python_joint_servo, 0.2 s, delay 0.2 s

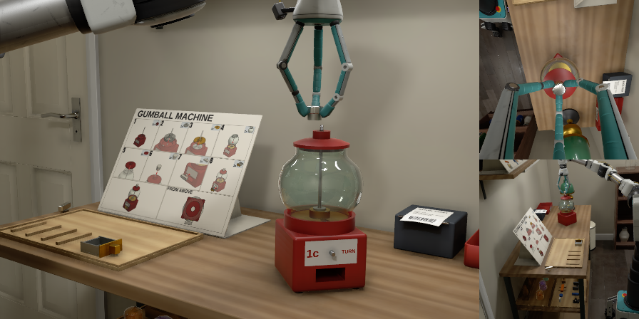R joints 119 50 -97 44 -88 109 -157, 636 -488 299, -1 1 -100, 87 -49 -1, 24, tips 0 -18 198, 16 9 199, -16 9 199. Torso joints 283. Base. Camera -155 -1017 359, 74 65 -15, 66 -75 0
arm.servo_j([2.083, 0.881, -1.689, 0.772, -1.531, 1.908, -2.749])
arm.gripper.move(0.024)
arm.move_thumb(0.000, -0.018, 0.198)
arm.move_index(0.016, 0.009, 0.199)
arm.move_middle(-0.016, 0.009, 0.199)
torso.move(0.283)
base.move(0.000, 0.000, 0.000)

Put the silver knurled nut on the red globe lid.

arm.servo_j([2.086, 0.867, -1.696, 0.724, -1.548, 1.907, -2.812])
arm.gripper.move(0.009)
arm.move_thumb(0.000, -0.007, 0.195)
arm.move_index(0.000, 0.000, 0.193)
arm.move_middle(0.000, 0.000, 0.193)
